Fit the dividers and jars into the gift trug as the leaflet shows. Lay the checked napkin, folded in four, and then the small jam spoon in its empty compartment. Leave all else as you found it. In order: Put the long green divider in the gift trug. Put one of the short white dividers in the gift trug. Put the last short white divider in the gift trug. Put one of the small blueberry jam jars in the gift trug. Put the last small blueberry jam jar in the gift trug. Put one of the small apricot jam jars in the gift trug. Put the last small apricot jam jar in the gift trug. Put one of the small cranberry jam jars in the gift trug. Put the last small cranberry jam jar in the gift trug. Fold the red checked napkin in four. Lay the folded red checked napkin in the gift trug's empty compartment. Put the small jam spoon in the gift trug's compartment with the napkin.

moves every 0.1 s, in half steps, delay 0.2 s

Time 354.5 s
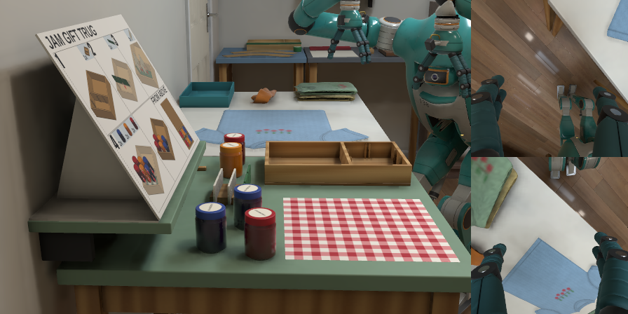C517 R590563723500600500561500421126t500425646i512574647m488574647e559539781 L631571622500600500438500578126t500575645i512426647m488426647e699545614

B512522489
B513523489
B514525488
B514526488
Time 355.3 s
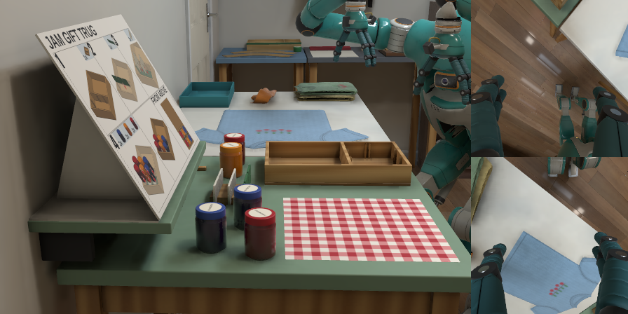C517 R591563706500600500555500417126t500425646i512574647m488574647e565539766 L625571602500600500444500583126t500575645i512426647m488426647e691545588

B517531485
B518532485
B519533484
B519534483
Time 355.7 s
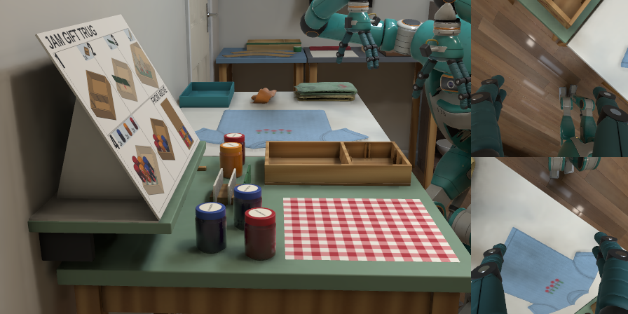C517 R591563695500600500551500414126t500425646i512574647m488574647e568539756 L620571590500600500448500585126t500575645i512426647m488426647e686545573

B520535483
B520536482
B520537482
B521538481
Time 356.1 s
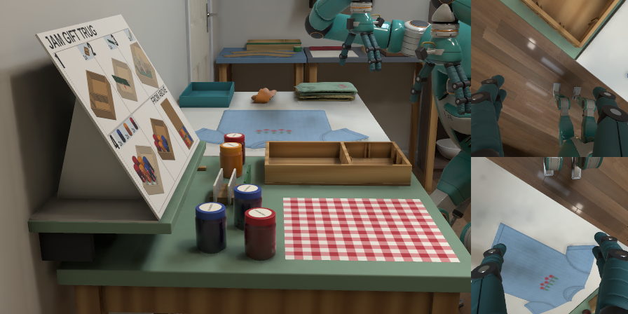C517 R591563683500600500547500412126t500425646i512574647m488574647e570539746 L614571577500600500452500588126t500575645i512426647m488426647e679545557

B522538482
B522538481
B522539481
B522539481
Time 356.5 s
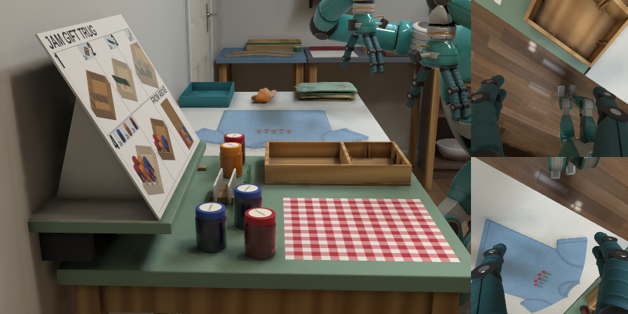C517 R590563672500600500542500409126t500425646i512574647m488574647e572539737 L608571564500600500457500590126t500575645i512426647m488426647e673545543

B523540480
B523540480
B523541480
B523541480
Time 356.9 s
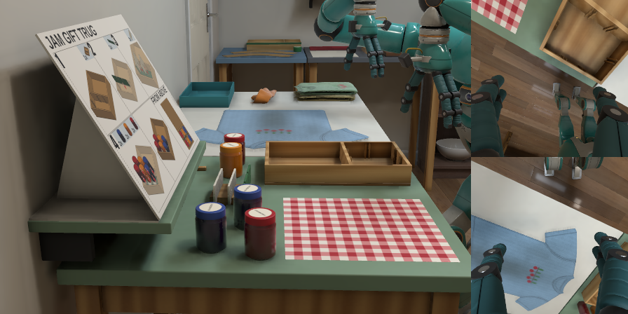C517 R588563657500600500536500407126t500425646i512574647m488574647e574539722 L599571549500600500463500593126t500575645i512426647m488426647e660545521

B523541480
B522540480
B523540480
B523541480
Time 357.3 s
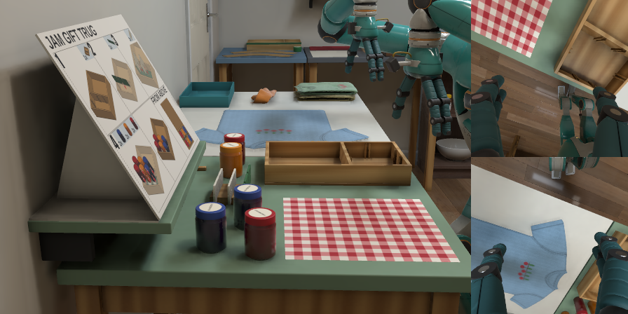C517 R585563645500600500531500405126t500425646i512574647m488574647e575539712 L590571536500600500468500595126t500575645i512426647m488426647e652545508

B523541480
B523540481
B523539481
B522540480
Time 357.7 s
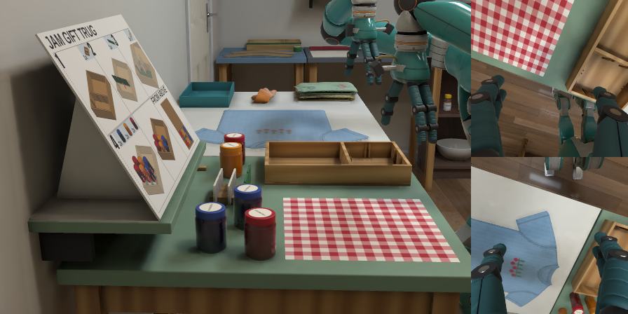C517 R582563632500600500525500403126t500425646i512574647m488574647e576539699 L580571523500600500474500596126t500575645i512426647m488426647e640545491

B522540480
B522539481
B522538482
B521538481
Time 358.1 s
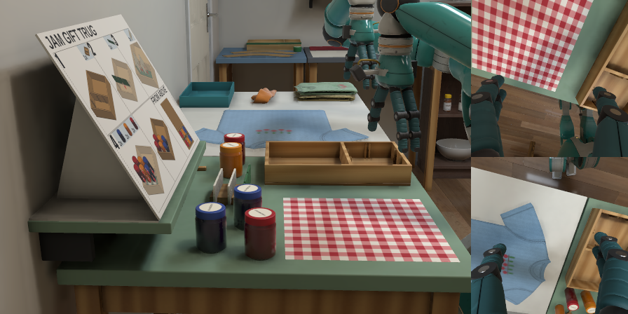C517 R577563618500600500519500402126t500425646i512574647m488574647e575539683 L568571509500600500480500598126t500575645i512426647m488426647e624545471

B521537481
B521537482
B520536483
B520535483
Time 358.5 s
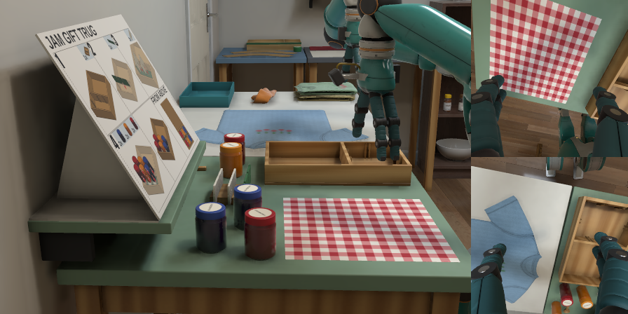C517 R573563608500600500514500401126t500425646i512574647m488574647e575539675 L559571499500600500485500599126t500575645i512426647m488426647e614545460

B519534483
B519534483
B518533484
B517531485
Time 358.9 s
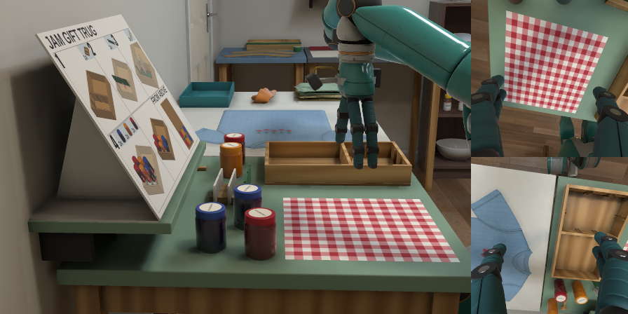C517 R568563597500600500509500400126t500425646i512574647m488574647e573539664 L548571489500600500490500599126t500575645i512426647m488426647e601545447

B517530485
B517529486
B516528486
B515527487
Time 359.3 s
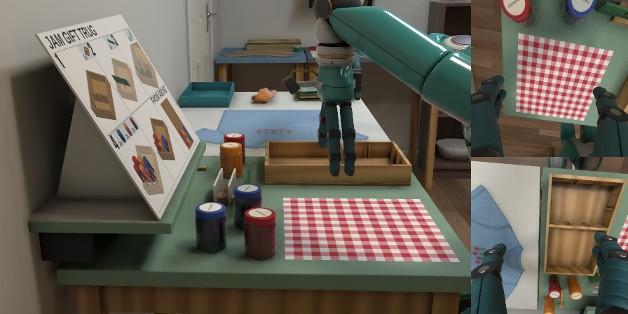C517 R563563588500600500504500400126t500425646i512574647m488574647e571539654 L538571481500600500495500600126t500575645i512426647m488426647e589545436

B514526487
B514525488
B513523489
B512522490
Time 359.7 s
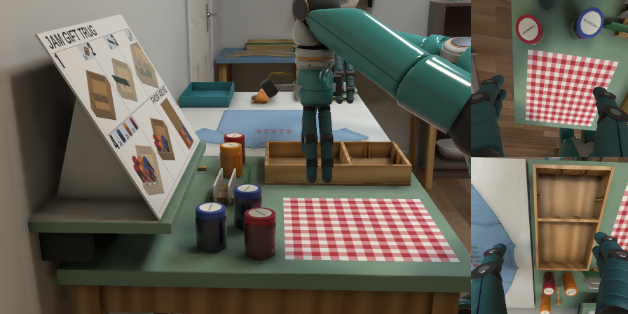C517 R558563580500600500500500400126t500425646i512574647m488574647e569539645 L529571474500600500499500600126t500575645i512426647m488426647e578545428

B511520490
B510519490
B510518491
B509516492
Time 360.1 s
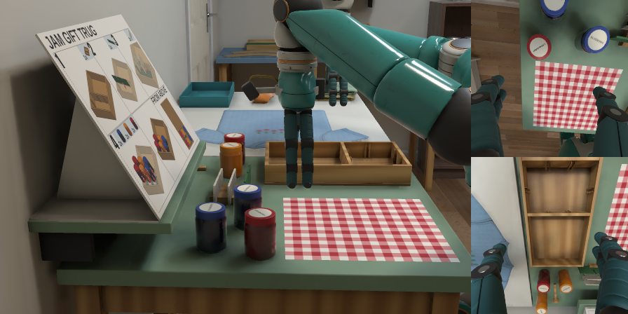C517 R554563573500600500497500400126t500425646i512574647m488574647e567539637 L522571469500600500502500600126t500575645i512426647m488426647e568545419

B508514493
B507513494
B506511495
B505510495
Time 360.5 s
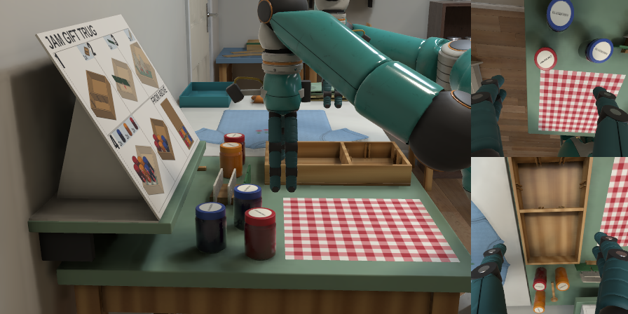C517 R551563569500600500494500400126t500425646i512574647m488574647e566539633 L516571465500600500504500600126t500575645i512426647m488426647e561545415

B505508496
B504507497
B503505498
B502504498
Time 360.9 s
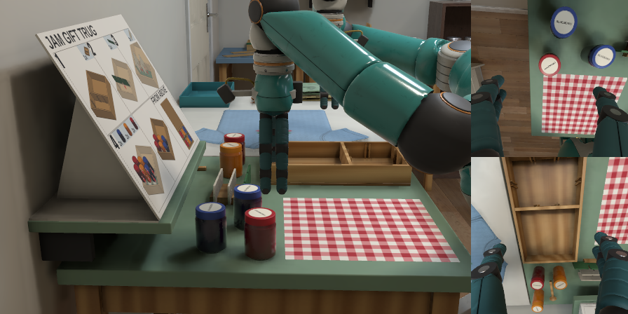C517 R550563567500600500493500400126t500425646i512574647m488574647e565539631 L514571464500600500505500600126t500575645i512426647m488426647e558545413

hold
hold
hold
R488500514500506500500t500504500i500496500m500496500e512490511 L503504518500488500500t500496500i500504500m500504500e498492503
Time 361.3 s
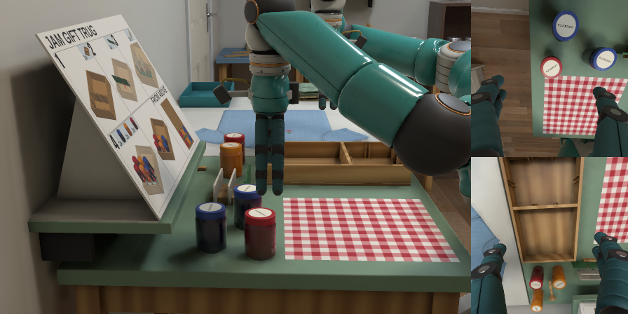C517 R549563566500600500493500400126t500425646i512574647m488574647e565539630 L513571463500600500506500600126t500575645i512426647m488426647e557545412

R471500527500512500500t500512500i500488500m500488500e524480523 L509510537500476500500t500488500i500512500m500512500e495484509
R456500544500518500500e533474531 L515516559500462500500t500488500i500512500m500512500e488478516
R446500554500522500500t500510499i500490499m500490499e536470530 L519520575500450500500t500490500i500511500m500511500e487472527
R434500563500526500500t500507500i500489500m500489500e536466525 L520522585500444500500t500493500i500511500m500511500e480466535
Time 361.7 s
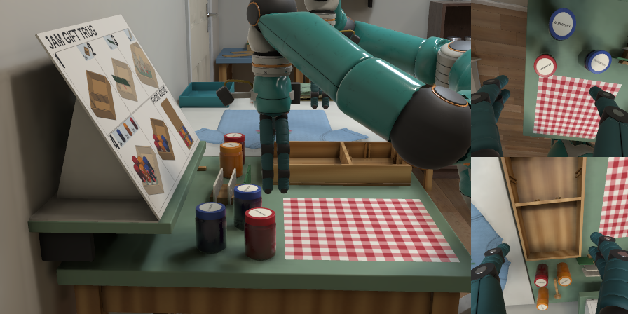C517 R545563570500600500487500401115t500433646i512565647m488565647e567537632 L514573468500600500494500600115t500567646i512435647m488435647e556543413

R429500568499530502500t500506500i500489500m500489500e533466519 L519522587500440500500t500495500i500511500m500511500e476470542
R434500563501528503500t500506500i500488500m500488500e524476514 L516524590502438501500t500495500i500511500m500511500
R446500554501524503500t500506500i500489500m500489500e509492505 L507524589502438501500t500494500i500511500m500511500
R458500541502518501500t500507500i500488500m500488500e502498501 L491524587501438498500t500492500i500511500m500511500
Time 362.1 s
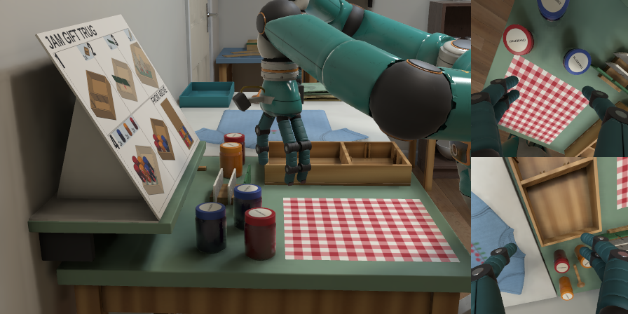C517 R531563584501600499467500406092t500443646i512552647m488552647e574530637 L518578487500600499453501588092t500558646i512448647m488448647e552536421

R470502529500512500500t500508500i500495500m500495500 L478524587501438498500t500491500i500511500m500511500
R485500514t500509500i500495500m500495500 L467524585502440501500t500491500i500512500m500512500
Rt500509500i500496500m500496500 L461524584501440503500t500491500i500512500m500512500
R500500500502500501500t500509500 L462522578500442500500t500492500i500512500m500512500
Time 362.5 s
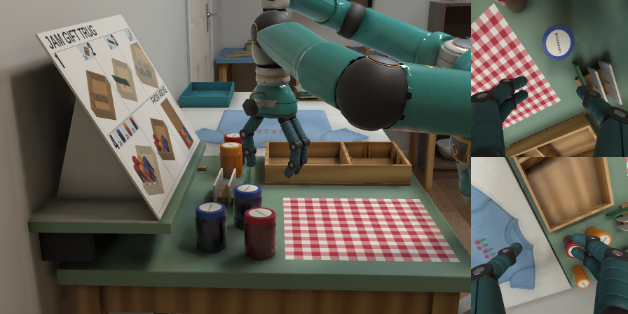C517 R523563592501600499456500410073t500451646i512541647m488541647e575529638 L516583506501600500418501558070t500548646i512461647m488461647e544537436

Rt500505499i500493499m500493499 L466520571500448500500t500492500i500513500m500513500
Rt500502500i500499500m500499500 L474516554501462503500t500489500i500513500m500513500
Rt500508499i500494499m500494499 L483510538501474503500t500488500i500513500m500513500
Rt500501500i500502500m500502500 L492504518502486501500t500487499i500506499m500506499
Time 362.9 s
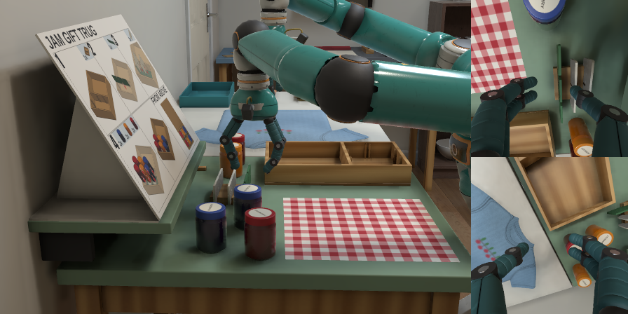C517 R523563592500600500456500410058t500461645i512535646m488535646e575529638 L508588522501600499402501521045t500538646i512476647m488476647e540539454

Lt500486499i500506499m500506499
Lt500487500
Lt500497499
L500500500t500490496i500510497m500510497
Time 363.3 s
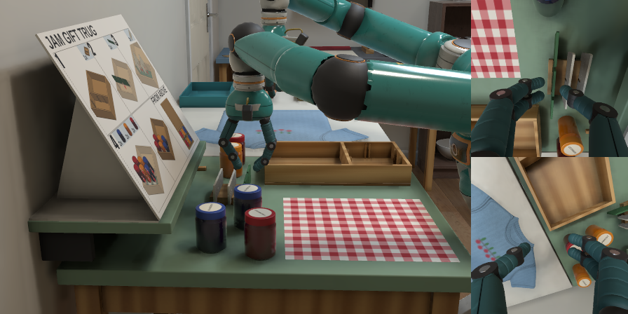C517 R523563592500600500456500410056t500463645i512536646m488536646e575529638 L506589526500600500401500512019t500522645i512486646m488486646e539539459

Lt500497499i500501500m500501500
Lt500487496i500507497m500507497
Lt500502502i500496502m500496502
Lt500499500i500501500m500501500
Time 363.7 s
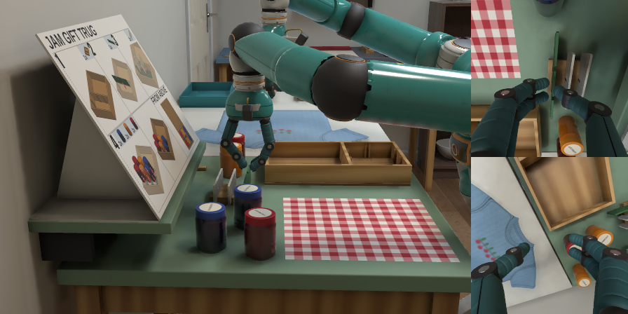C517 R523563592500600500456500410058t500462645i512537646m488537646e575529638 L506589526500600500401500512005t500514644i512491645m488491645e539539459

Lt500504503i500495502m500495502
hold
hold
hold
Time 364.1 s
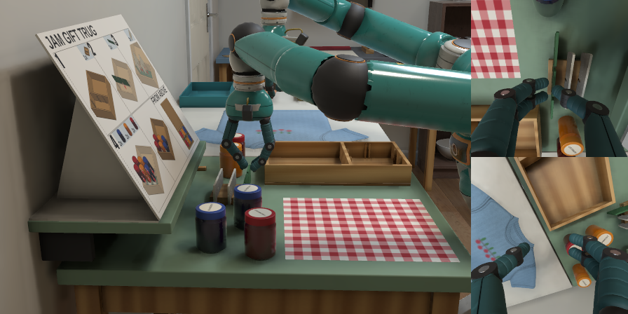C517 R523563592500600500456500410058t500462645i512537646m488537646e575529638 L506589526500600500401500512006t500513645i512490646m488490646e539539459

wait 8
L496514507
L493530512499498502500
L494532510
L497528505
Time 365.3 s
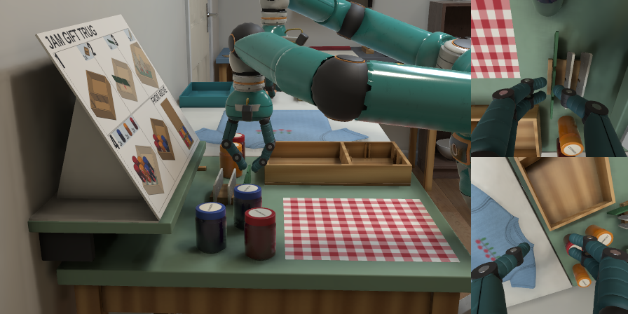C517 R523563592500600500456500410058t500462645i512537646m488537646e575529638 L506590526500600500401500512009t500514646i512488646m488488646e539540459

L499526502
L500524500
hold
L500504500
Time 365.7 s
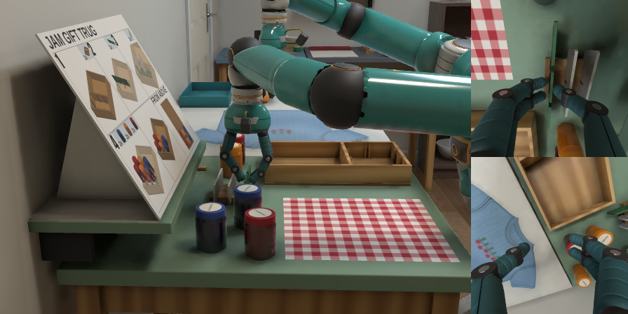C517 R523563592500600500456500410058t500462645i512537646m488537646e575529638 L505596527500600500401500511009t500514646i512488647m488488647e539543461

hold
Lt500495500i500505500m500505500
hold
Lt500494500i500505500m500505500
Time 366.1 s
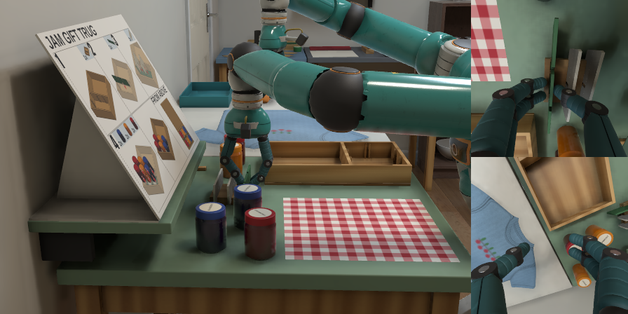C517 R523563592500600500456500410058t500462645i512537646m488537646e575529638 L505598528499600500401499511009t500514646i512488647m488488647e539544461

Lt500499500i500505500m500505500
Lt500489494i500508496m500508496
Lt500478487i500516491m500516491
Lt500470480i500521487m500521487
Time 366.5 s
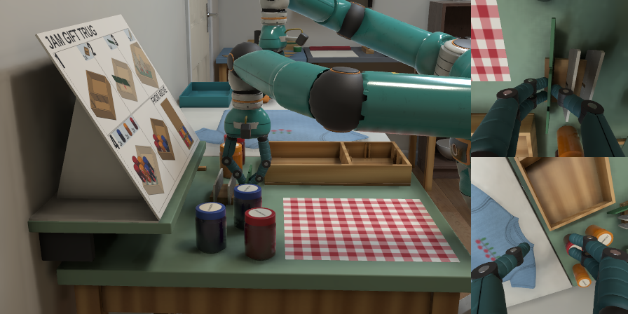C517 R523563592500600500456500410058t500462645i512537646m488537646e575529638 L505598528499600500401499511001t500510646i512492647m488492647e539544461

Lt500472482
Lt500473483
L507500500i500521489m500521489
L517498498
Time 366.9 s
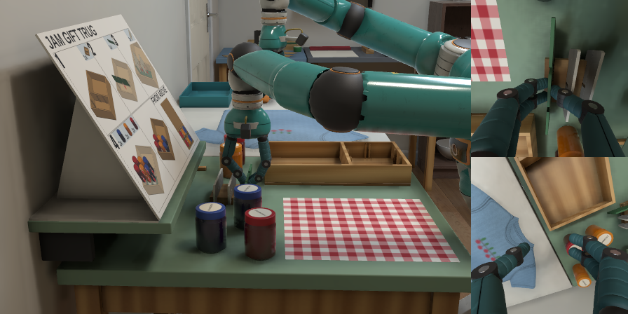C517 R523563592500600500456500410058t500462645i512537646m488537646e575529638 L505598527499600500401499511000t500508644i512493646m488493646e539544461

L525498496
L530500496
L524500498
L513500498
